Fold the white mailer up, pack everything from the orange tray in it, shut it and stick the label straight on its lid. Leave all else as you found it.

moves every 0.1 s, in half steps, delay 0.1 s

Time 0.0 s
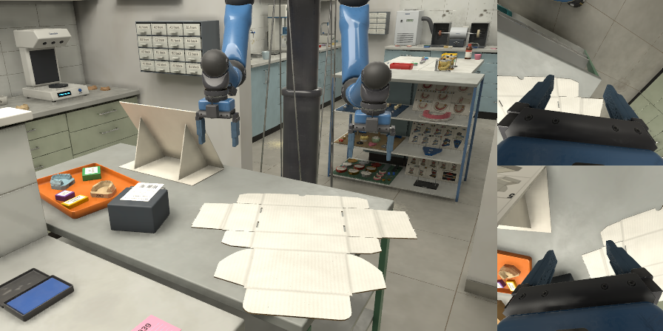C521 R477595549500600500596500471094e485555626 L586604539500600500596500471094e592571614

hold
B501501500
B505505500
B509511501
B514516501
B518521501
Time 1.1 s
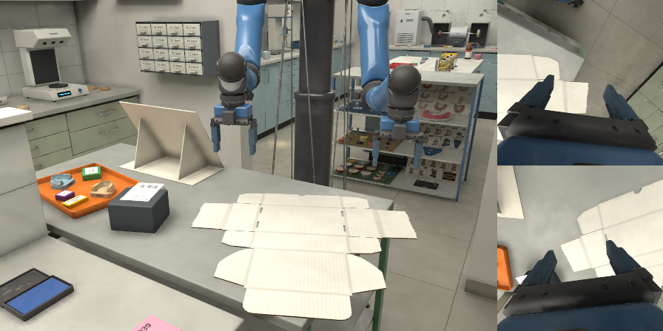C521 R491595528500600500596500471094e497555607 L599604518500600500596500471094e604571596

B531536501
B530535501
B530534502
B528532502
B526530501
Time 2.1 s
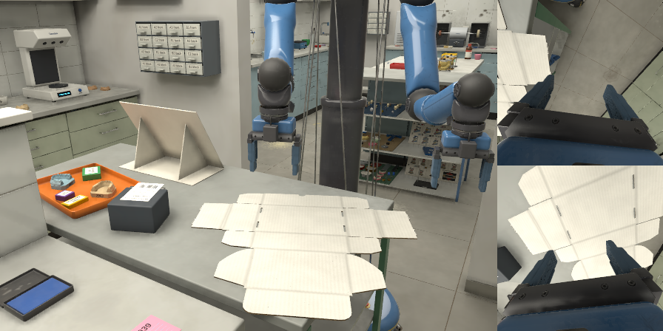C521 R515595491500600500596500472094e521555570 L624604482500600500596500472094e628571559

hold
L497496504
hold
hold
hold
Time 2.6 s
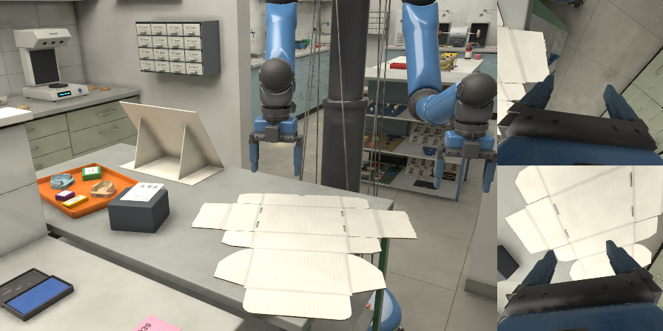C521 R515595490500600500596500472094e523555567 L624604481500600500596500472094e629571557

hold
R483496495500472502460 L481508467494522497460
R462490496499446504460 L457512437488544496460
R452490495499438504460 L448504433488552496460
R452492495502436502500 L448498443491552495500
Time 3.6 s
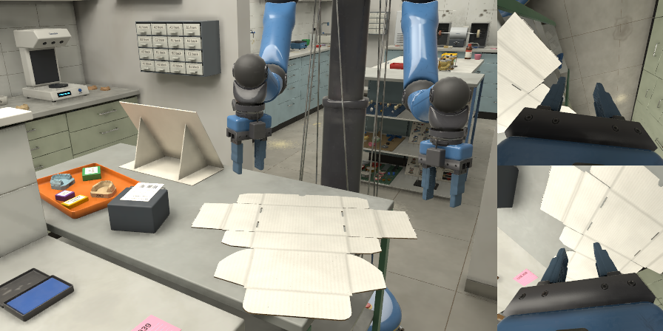C521 R498592487496600498582505557042e516552565 L604603463501599489553490416054e620562546

R454490495499436504465 L439468505501552494500
R455490493499436504500 L437464514503552494460
R455490491499436504500 L436460522505552493500
R457490489499436504500 L436456534507552491500
R463490492501440504500 L439456541507548493500
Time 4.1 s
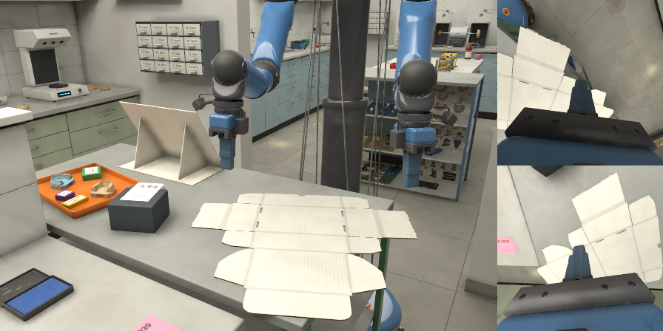C521 R485590485495600495535507594000e510549564 L586594466503600490505490401000e612558544

R476492496499464504500 L463472529505530497500
L488490510
R502500500500498500500
hold
hold
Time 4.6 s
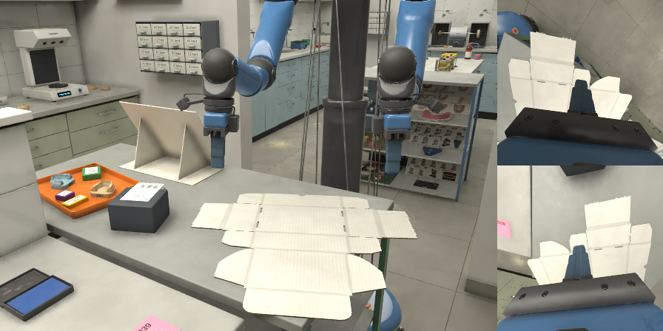C521 R481589484495600494512507599000e507546563 L579589471503600492486493401000e607557544

hold
R498508502e500508500 L500506502e500508500
R498520502e500522500 L500520502e500520500
R500534502e500536500 L500534500e500534500
R502544500e500542502 L500546498e500542500
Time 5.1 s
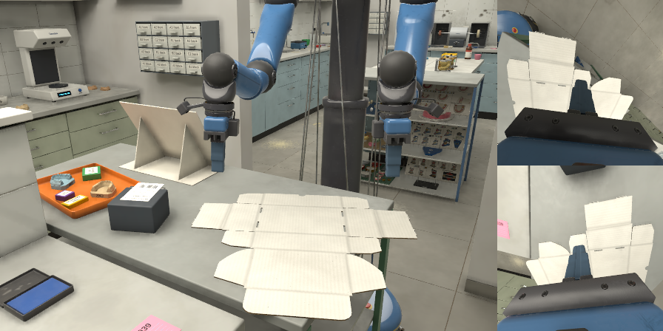C521 R481592484495600493513507599000e507549563 L579592471503600492486493401000e607559544

R502552498e502544502 L500552500e500544502
R500546500e500542500 L502546500e500542502
R500542502e500542500 L500540500e500540500
R500538502e500540500 L500538502e500540500
R500536500e500540500 L500536502e500540500
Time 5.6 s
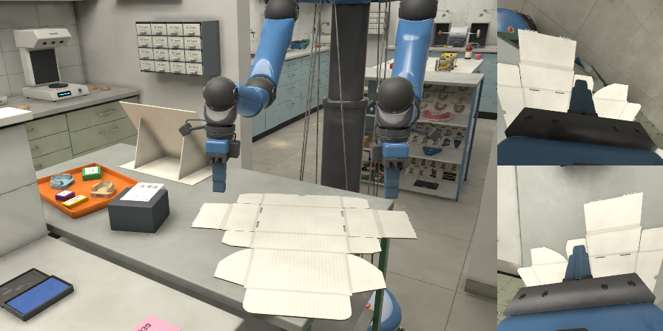C521 R481605484495600494513507599000e507560563 L579605471503600493486493401000e608571545

R500538500e500540500 L500540500e500540500
R500540500e500540500 L500540500e500540500
R500540500e500540500 L500538500e500540500
R500534500e500540500 L500534500e498538498
R500524500e500536498 L500524502e499534496
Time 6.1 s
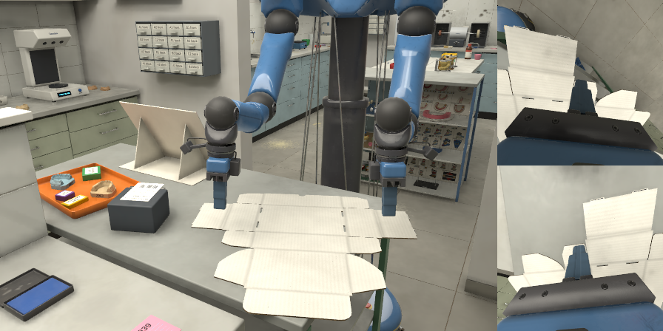C521 R481616484495600494513507599000e507571563 L579616471503600493486493401000e608582545

hold
hold
L502500500
hold
hold
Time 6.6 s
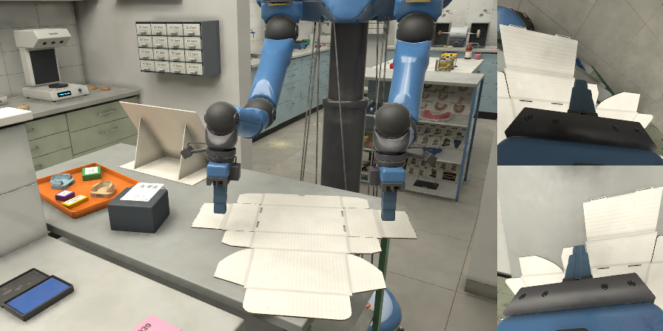C521 R481618484495600494513507599000e507576563 L579618471503600492486493401000e607587544

R490524484 L501522482
R481546469500502500500 L503544466500500498500
R479548464 L503546466
R484538471 L502538474
R492518485498500500500 L502522488
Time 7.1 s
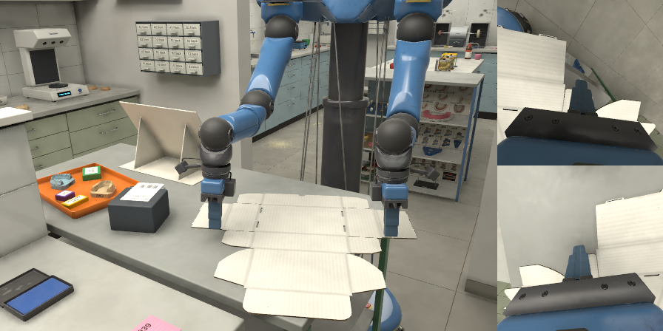C521 R477627478495600494513506599000e505569559 L580627465504600493486494401000e607584542

L502504498
R500498502
hold
hold
hold
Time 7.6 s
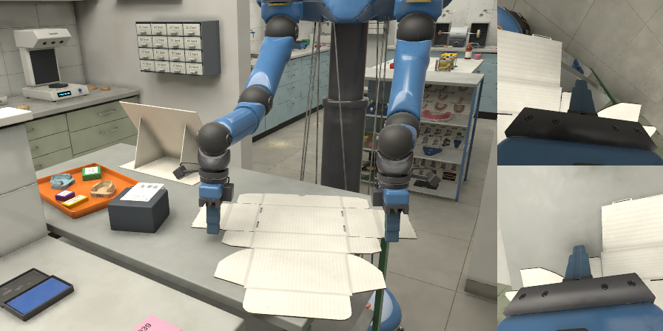C521 R477628477495600493513507599000e504566557 L580628464504600493486493401000e608584541

R503512509504500499500 L499516504504502501500
R505520517508500499500 L498528510506502499500
R506520515 L497524508
R507514507 L493514503
R510508502 L490508500
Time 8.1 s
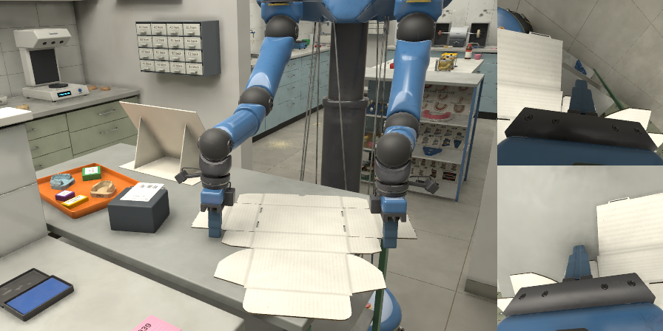C521 R478632479495600497513504599000e505566557 L580633465505600495485496401000e607584541

R516508501 L488504502
R520508501 L486500502
R522508499 L488498500
hold
R518508499501500496500
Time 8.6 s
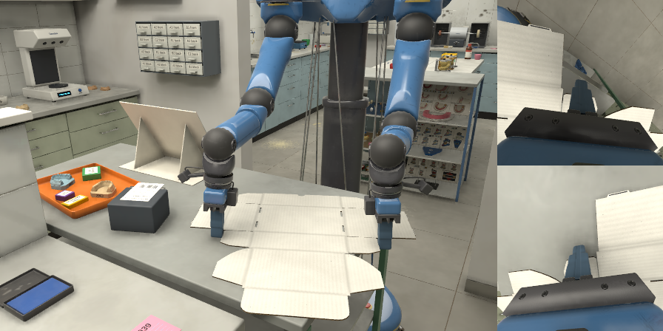C521 R479632479494600497514504599000e506568557 L577634465505600495486496401000e606583541

L492500501
hold
hold
R518504499
R518500499 L492498501
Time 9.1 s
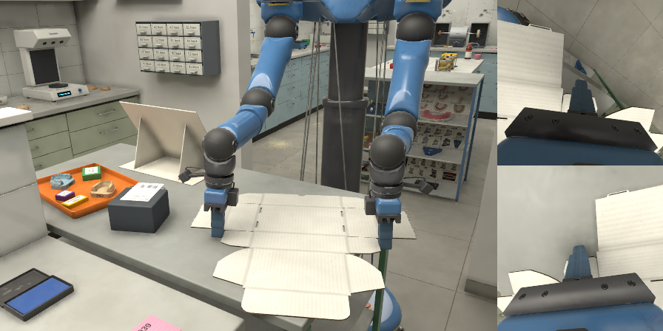C521 R479632479494600497514504599000e506568557 L577634465506600495486496401000e606583541

R516496499 L492494501
R514490498 L490488502
R514484498 L487484504501502504500
R516482501499498494500 L487482504501502506500
R516482499500498490500 L485478504501500508500
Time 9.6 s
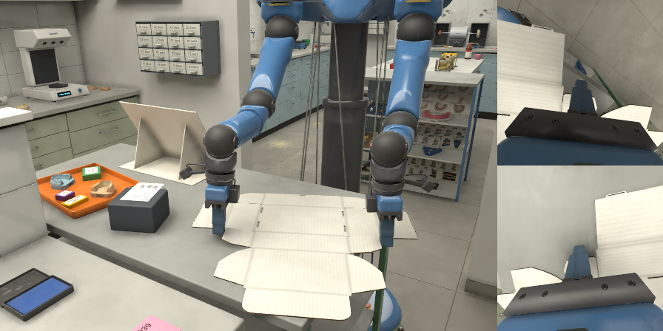C521 R480629480494600497514504599000e506568558 L578631465505600496486496401000e606583541

R519482497498500488500 L481474503500500512500
R511476496496500487500 L488472498500500512500
R515478496496500485500 L488474498500500514500
R517478495495500483500 L484472499499500518500
R521478493493500481500 L479474503501500522500
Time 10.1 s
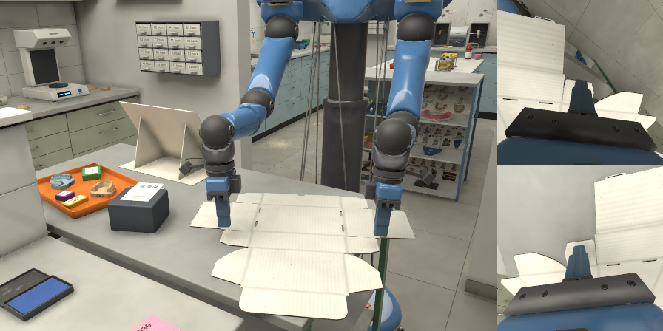C521 R484624479506600494514505599000e505568558 L573624465494600495486494401000e607583540

R526478492493500483500 L471478502499500520500
R532480489494502485500 L465482501498500514500
R544482489495502491500 L455482503497500508500
R552484490494500499500 L446484506495498503500
R558496491493500503500 L440494511494498501500
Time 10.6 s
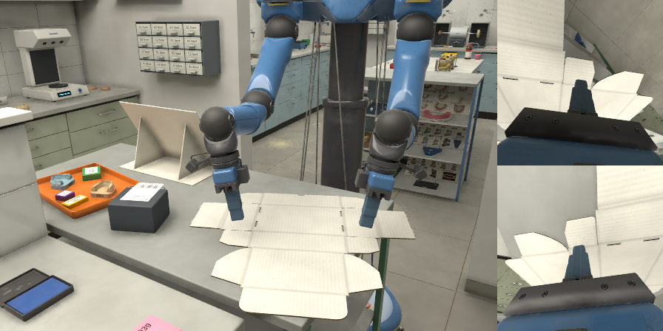C521 R494618476518598488516509598000e506569558 L563619466481598493487491401000e606583540

R562510492493502505500 L437506512492498499500
R560526493495502505500 L438522510492500497500
R552538494497500504500 L444538507497500495500
R539544496499500504500 L459542506499500496500
R527540498501500504500 L473540504499500496500
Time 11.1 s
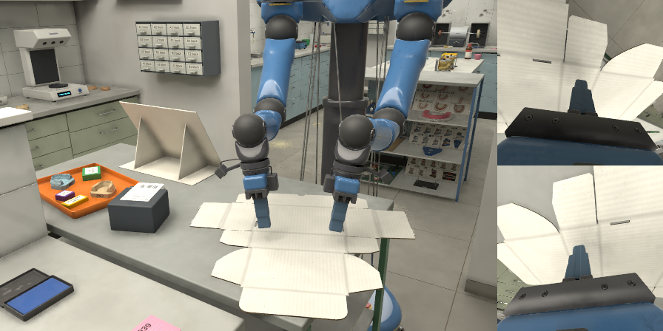C521 R509624474513598484516514598000e515576561 L547624468483598489488486402000e598581543

R516528501 L485530504
R510514500 L493516503
R506506501 L498506502
R502498502 L502498500
R490476502498500498500 L510476498500500502500
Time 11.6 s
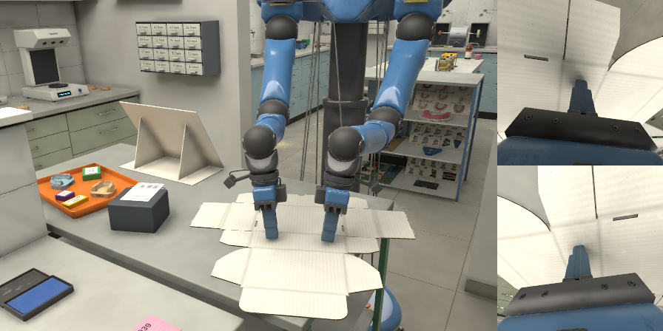C521 R512630474512598485516514598000e518577561 L544630469485598488488486402000e595580543

R477454504499500496500 L523456497501500504500
R464446509 L537448498
R454452511 L549452496
R440468511 L564466492
R431484513 L575482489
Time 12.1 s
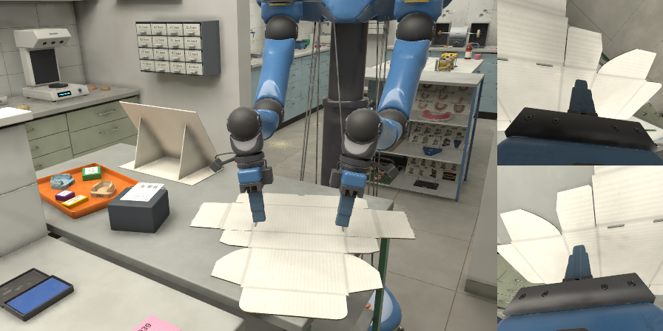C521 R503619475514598484516514598000e514576561 L554619468483598488488486402000e600582543

R437496525504500501500 L568494503505500497500
R450498533508500503500 L554500517507500495500
R472500524 L530500515
R492500511
hold
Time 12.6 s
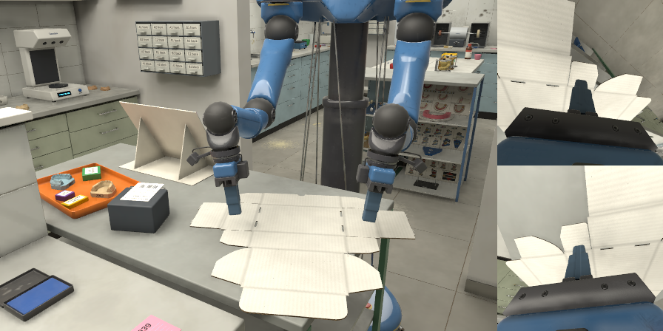C521 R490618481513598487516511598000e507576563 L568617469485598491488489401000e607586544

L500500500
R496502499502500500500 L504502499500502498500
R474506500505500507500 L520508491503502492500
R452512498508500513500 L535516483504500485500
R446518498510500516500 L541522482505502481500
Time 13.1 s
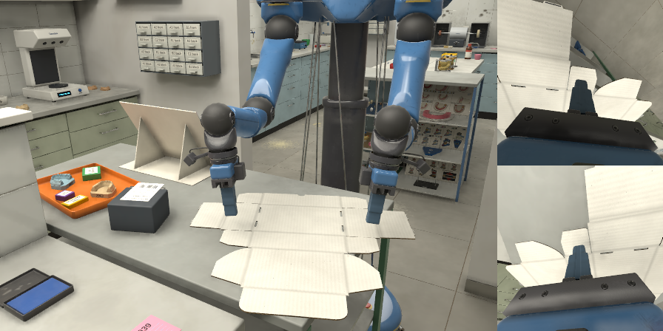C521 R486619481509599490516509598000e506575562 L571619468489599493486491401000e607585543

R449524500512500516500 L541528484505502483500
R461534502508500515500 L532536489502500484500
R477542503504500513500 L521544495500500486500
R490540500503500509500 L508542499
R498532498 L500536500
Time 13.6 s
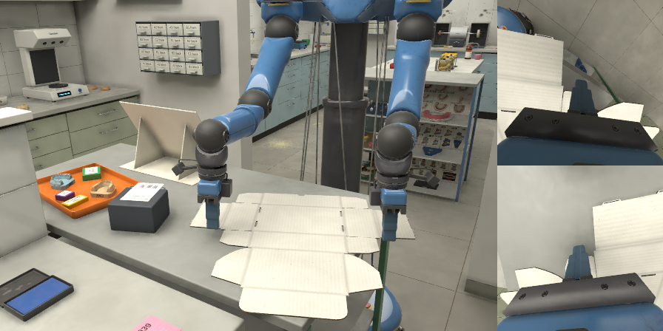C521 R476628481496600498515503599000e504569559 L579629464504600496485497401000e607582540

R505522497 L495526503
R507514497 L493514505
R510506498 L491504505
R517506495 L490502502
R521506495 L492502499
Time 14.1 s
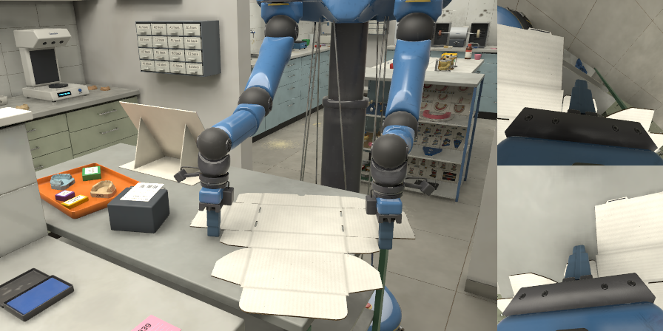C521 R477632481495600497515503599000e504567558 L577634465504600496485496401000e606583541

R523506496
R521506497
R523504497
R521500497
R517498497
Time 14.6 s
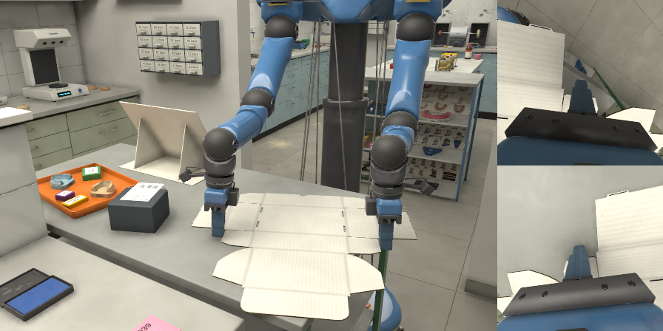C521 R480632480494600498515503599000e506568557 L578634465505600495485496401000e606583541

R515494496499500494500
R514490498499500492500
R514486500498498490500
R516484501496498485500
R516484501497500483500
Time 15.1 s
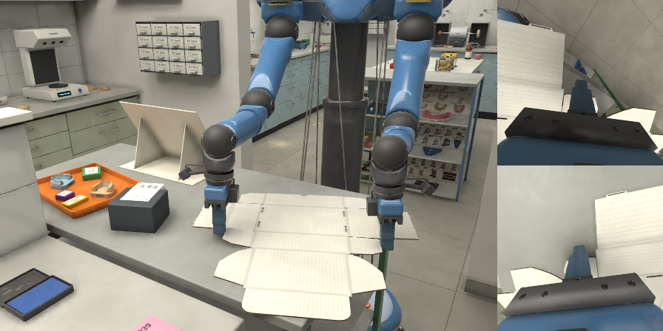C521 R480629480498600497515504599000e506568558 L578634465505600495485496401000e606583541

R518484499499500484500
R504488499500500490500
R500494500
hold
hold
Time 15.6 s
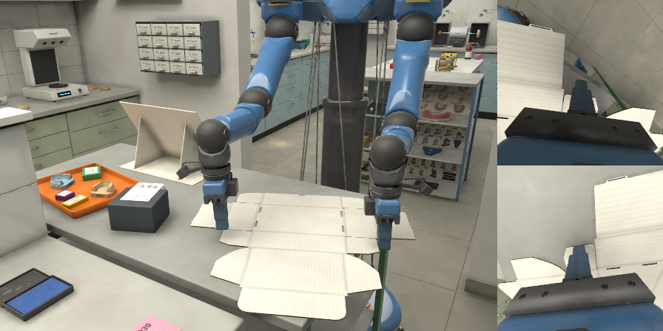C521 R482627480506600496515503599000e504567558 L577634465504600496485496401000e606583541

hold
hold
hold
R500498502
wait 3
R496496501500528500531
R491494505500558502500
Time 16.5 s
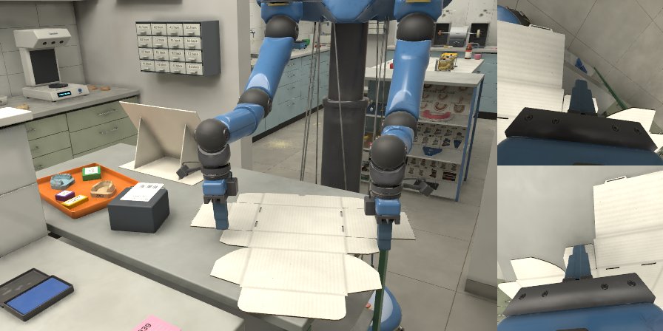C521 R482627480507600496515503599000e504568558 L577634465504600496485496401000e606583541

R489492506502568502500
R489494506502568500500
R487496504502568500500
R487502504502568502500
R485506504502568502500
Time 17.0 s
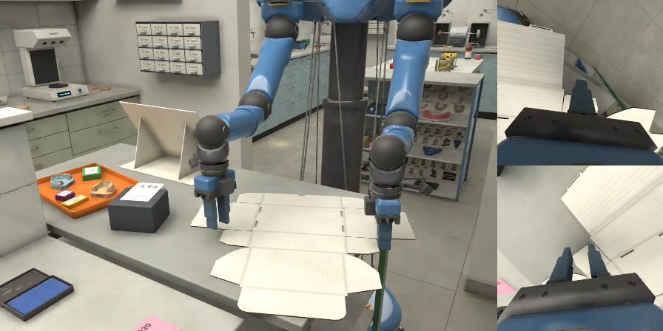C521 R479625481502600494569503572031e504570560 L577634465504600496485496401000e606583541

R485508504502568500500
R485508504502568500500
R485508504502568502500
R485508504502568502500
R487508504502564500500
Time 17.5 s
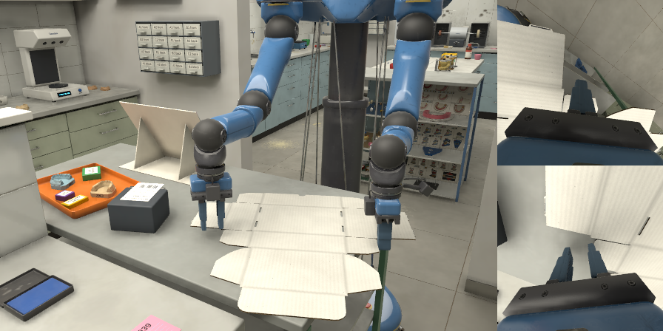C521 R475627482497600496599503515031e503570559 L577634465504600496485496401000e606583541

R491514503500538500500
R496518501500512500500
R500516500
R504512499
R510506500
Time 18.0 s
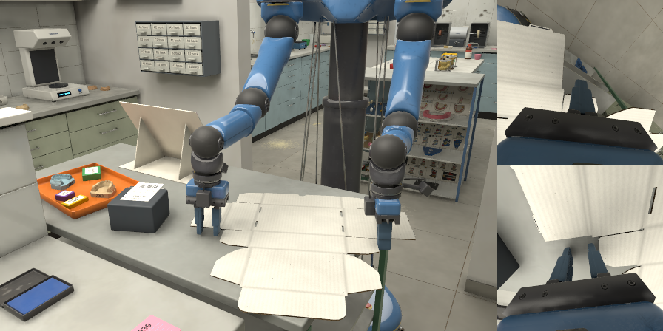C521 R473631482496600498599503484031e502567558 L577634465504600496485496401000e606583541

R514504500
R516506499
R516504499
R516502501499500492500
R512500500498500486500
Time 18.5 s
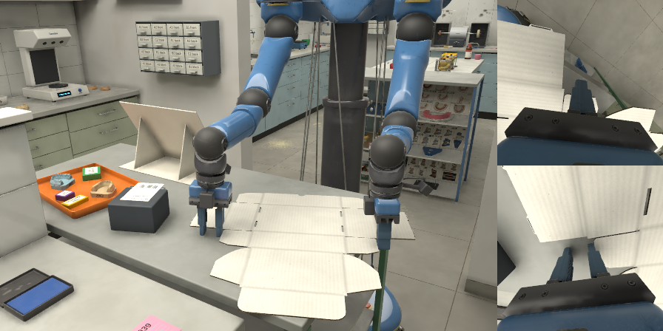C521 R475632482496600498599504484030e504568558 L576634465504600496485496401000e606583541

R506498499498500490500
hold
hold
R506498499
R509498497
R509494497499498496500
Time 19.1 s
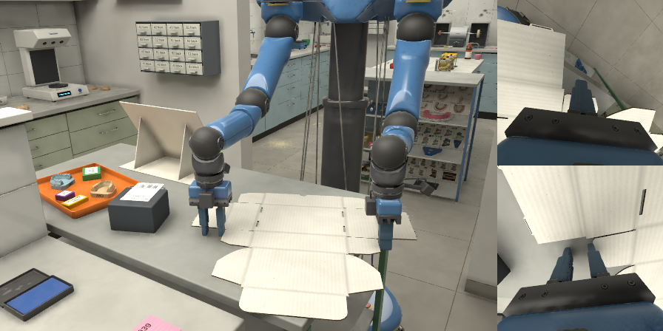C521 R477632482502600497599497484030e502568559 L577634465504600496485496401000e606583541

R509490497497498491500
R509492497
R507496497499500496500
hold
R506498499
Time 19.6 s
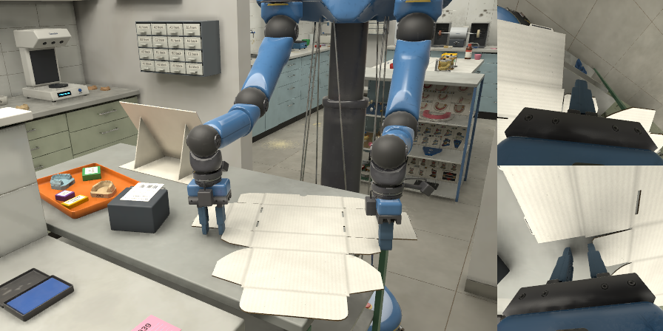C521 R477630482505600496599494484030e501567559 L577634465505600496485496401000e606583541

hold
hold
R508492499499500492500
R510484500498498486500
R510484500497498481500
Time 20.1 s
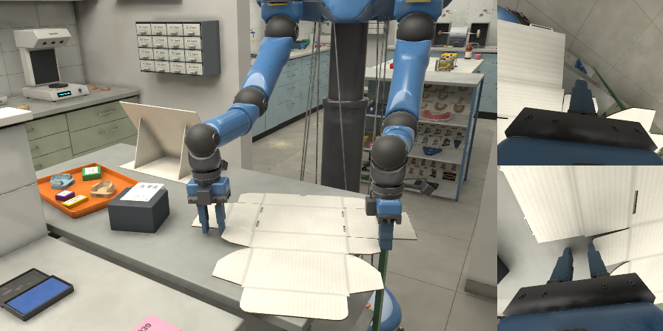C521 R477629482509600496598491484030e501567559 L577634465505600496485496401000e606583541

R512486498495500479500
R519484495494500477500
R523484496492500476500
R519492497494500485500
hold
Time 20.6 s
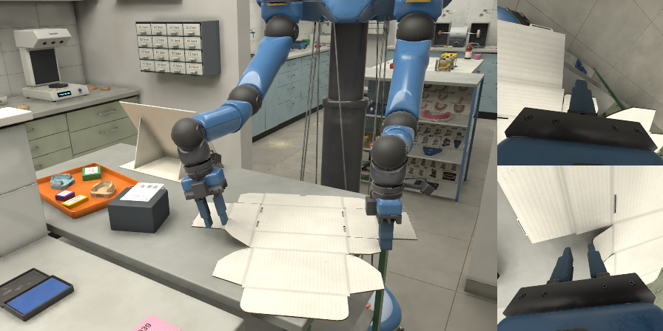C521 R480625481526596490595472485030e497565559 L577634465505600495485496401000e606583541

hold
hold
R514496500
R522486499
R531478497
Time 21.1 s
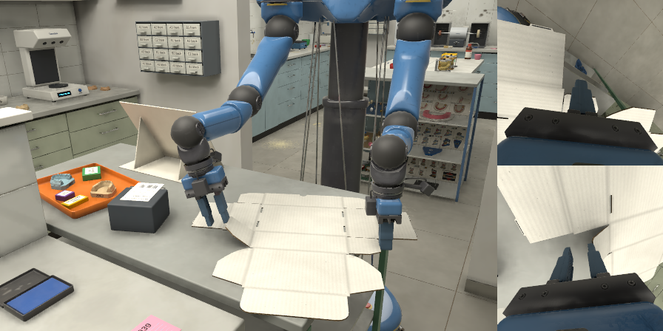C521 R481623481527596490595472485030e497566560 L577634465505600495485496401000e606583541

R537476496500500500500
R546478493499500504500
R550484492498500510500
R554494492498500516500
R556504493499500518500
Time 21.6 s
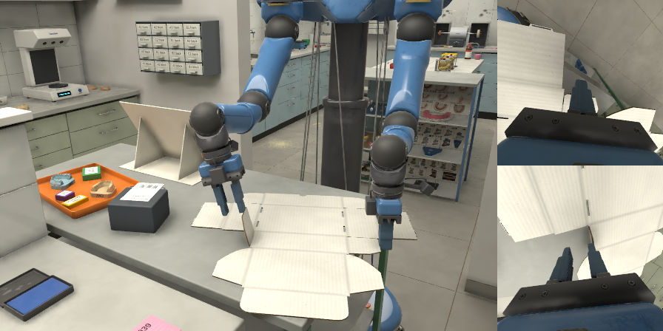C521 R491615479522597489596476485031e503570560 L577634465505600495485496401000e606583541

R556520493501500518500
R552534492501500520500
R546538493499500520500
R537538496499500518500
R529538498502500514500
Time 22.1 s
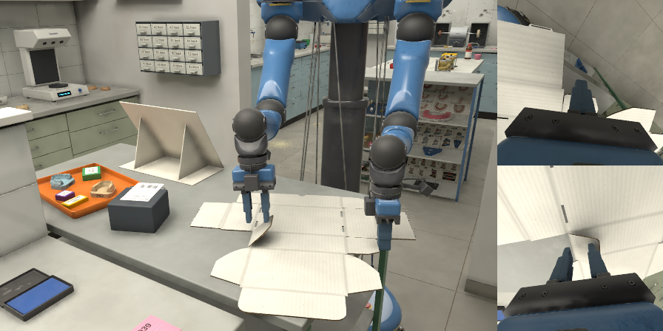C521 R505622477505599489599493484031e515576561 L577634465504600496485496401000e606583541

R521534497502500510500
R512526498
R504516499
R502508500
R500504500
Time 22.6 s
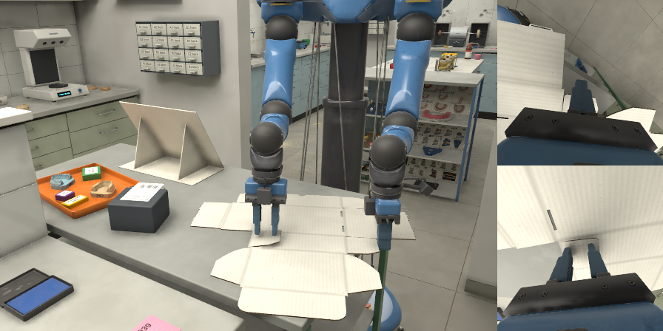C521 R509629477498599490599500484031e520578562 L577634465504600496485496401000e606583541

hold
hold
R500506500 L500504498
L501508496500502500500
L492508497
R500506498500500502500 L486504502
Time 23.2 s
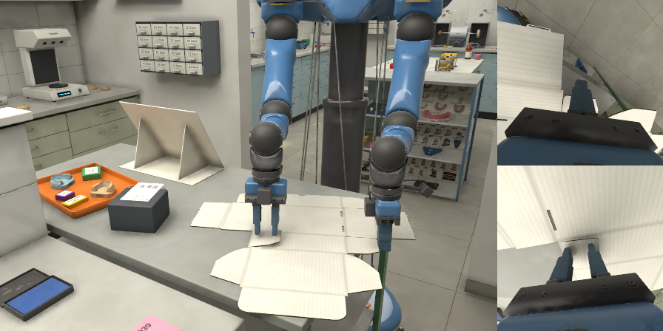C521 R509629477499599490599500484031e520578561 L577635465504600496484496401000e606583541

L486498502
L488496502502500502500
R502508500 L490490500501500506500
L490484500502500510500
L490480500502502512500
